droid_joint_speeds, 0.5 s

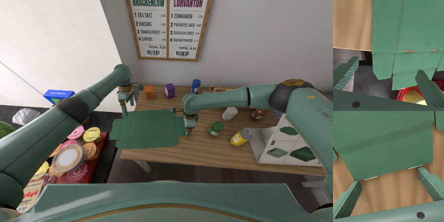R joints 81 24 -113 92 95 -76 6, 430 -119 12, 0 -4 -100, 100 1 0, 100. L joints 65 15 -58 42 105 -128 -28, 527 226 52, -34 3 -94, -94 8 34, 100. Torso joints 383. Base. Head 0 54. Camera 124 0 589, 58 0 -81, 0 -100 0

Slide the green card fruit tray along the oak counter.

[-0.01, -0.04, 0.02, -0.10, 0.05, 0.00, -0.05, 0.09, 0.00, -0.01, 0.00, -0.02, -0.01, 0.01, -0.02, 0.09, 0.000, -0.001, 0.000, 0.000, 0.00, 0.00]
